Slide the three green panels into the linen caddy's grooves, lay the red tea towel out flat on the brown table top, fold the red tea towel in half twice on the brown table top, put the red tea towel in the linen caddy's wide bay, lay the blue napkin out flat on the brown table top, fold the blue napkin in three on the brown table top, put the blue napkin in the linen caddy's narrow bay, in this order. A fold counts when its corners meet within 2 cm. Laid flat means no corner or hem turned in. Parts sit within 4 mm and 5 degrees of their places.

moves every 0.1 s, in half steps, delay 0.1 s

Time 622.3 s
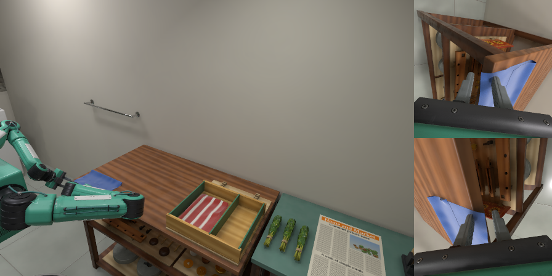C524 R355726531521574564462566435032e429676462 L304725561545574549538434565031e211648585

R504490507 L504492507
R504492507500500500490 L503492505500500500490
R504490507 L503492505
R503492505 L503492505
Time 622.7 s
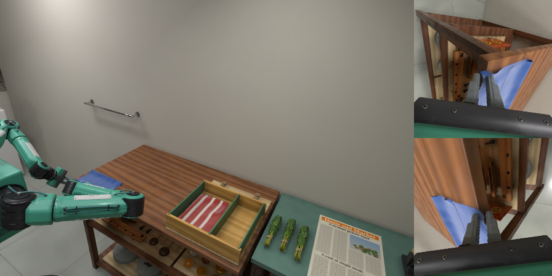C524 R356724533521574564462566435012e430674462 L305724563545574549538434565012e211646585

hold
hold
hold
R499498498500500500489 L499498498500500500494
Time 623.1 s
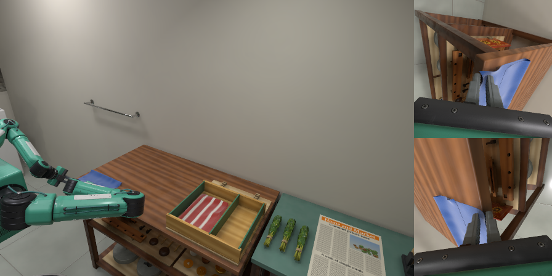C524 R357723534521574563462566435012e430674462 L305723564545574549538434565011e210645585

L499498498500500500494
hold
hold
hold
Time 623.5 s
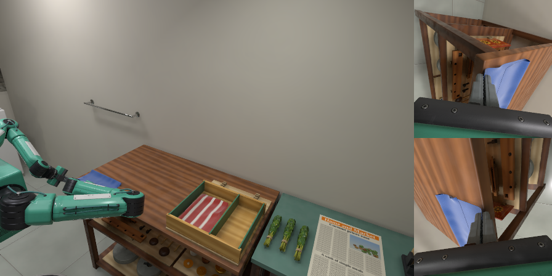C524 R357722534521574564463567435002e430673462 L305723564545574549538434565002e210645585

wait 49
R501504497497500502500 L502496499498500501500
R501502497493500504500 L502494499495500503500
R502496499490500506500 L501488502492500507500e502474496
R503488501486500508500 L501482502491500508500
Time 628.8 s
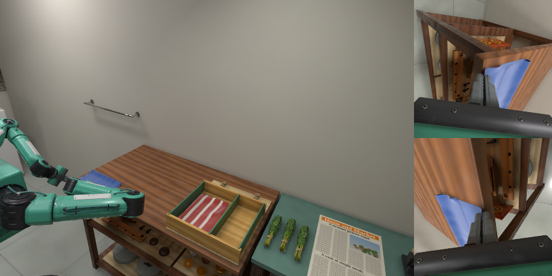C524 R357722534520575563462565435002e430673462 L306722564545576548538436566002e210644585

R505482504483500510500 L505474504484500509500
R505474509479500512500 L508470509479500512500
R508472514477500513500 L508470514476500514500
R513470518476500514500 L512470516476500514500e503452489
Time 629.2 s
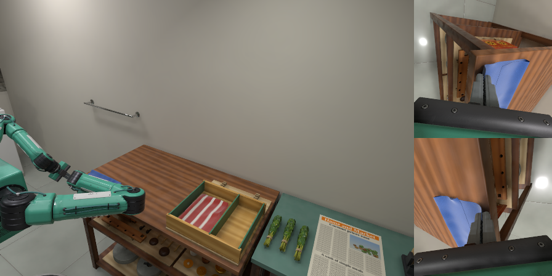C524 R358719535515584553458554427002e431668462 L306718566539583539543446573002e209636583

R514472520474500515500e501466506 L514470520475500517500
R514474520473500518500 L515472522475500517500
R515474522475500517500 L516474523474500515500
R516476523474500515500 L516476523474500515500
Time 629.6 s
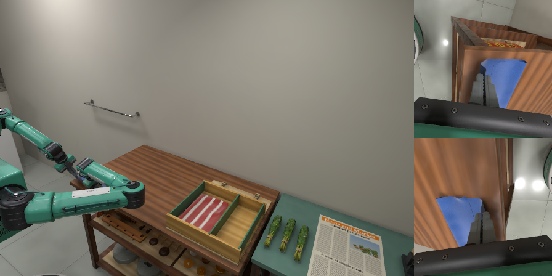C524 R361713540505593536453534419002e431661463 L309712570529593523548466581002e210627581

R515480526476500514500 L517478525476500514500
R515482526476500514500 L518482527476500514500
R517488525476500514500 L519488529476500514500
R518492527477500516500 L519492530477500516500
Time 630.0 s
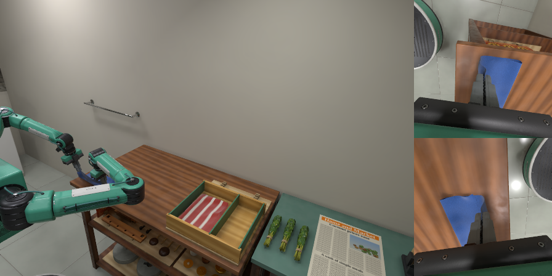C524 R364709545495598518450513414002e429658467 L313707576519598504550487586002e214626582

R519498529477500516500 L519500530477500516500
R519504529476500514500 L520506532476500514500
R518508527476500514500 L519512529474500515500
R517510525476500514500 L516514528474500515500
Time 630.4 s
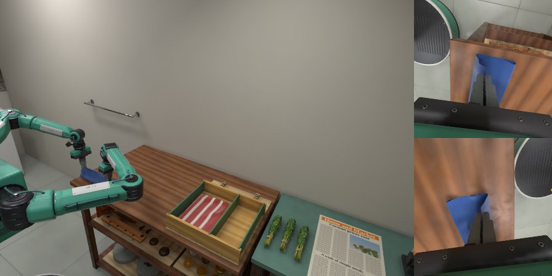C524 R368708552483599500450492414002e426659473 L317707583508599486550508586002e223630584

R515512522474500515500 L516516523477500516500
R514514520474500515500 L515516522477500516500
R513516518474500515500 L514518520474500515500
R513516518476500514500 L513518518474498515500e564536500
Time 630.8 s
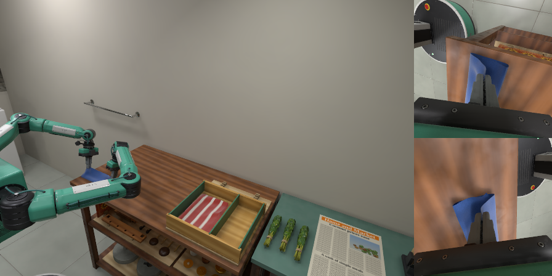C524 R371711557473594481452470418002e421662481 L321711589497595468548530582002e234636586

R511516515477500513500 L511520515476500514500
R508516509479500512500 L508518509479500512500
R505516504481500511500 L505518504484500512500
R501512502486500508500 L502514503487500510500
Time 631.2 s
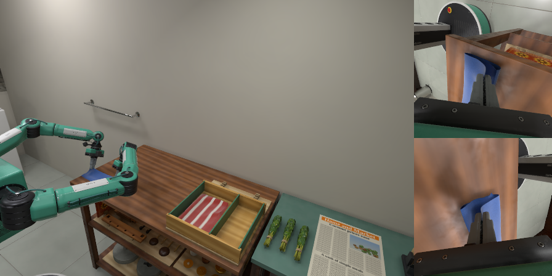C524 R374715561463586465456451425002e415666489 L323715592488586450544549575002e246644586

R500508500491500505500 L500510500491500505500
R500504500495500503500 L499504498495500503500
L499500498
hold
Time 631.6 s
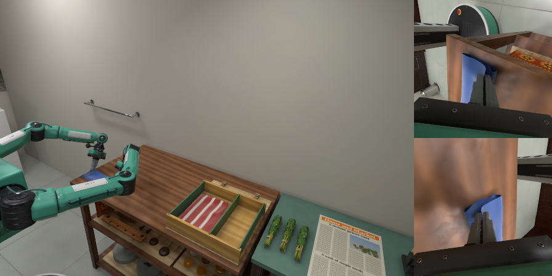C524 R374717561459581459459443429002e412668492 L324718593484581444541557571002e251648585

hold
hold
R498496497500500500514 L498496497500500500506
R497494495500500500512 L497494495500500500512
R498492492e501490502 L496492493
